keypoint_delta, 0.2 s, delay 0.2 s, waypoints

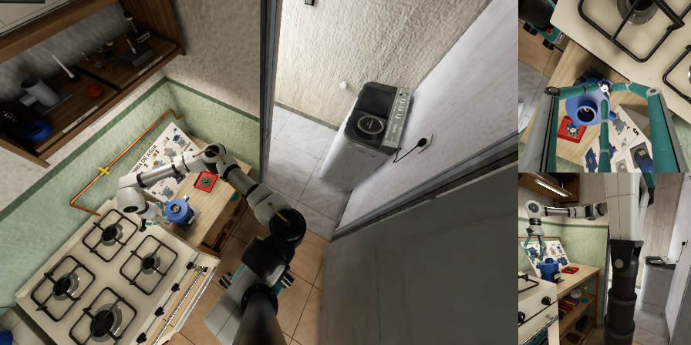R -486 998 243, 0 100 0, -90 0 43, 32, tips 0 -22 199, 20 12 199, -20 11 199. Base. Camera 1986, 0 89 46, 100 0 0

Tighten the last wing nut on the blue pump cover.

R500515500508500509492500491t500500500i501500500m500500500 B500500500
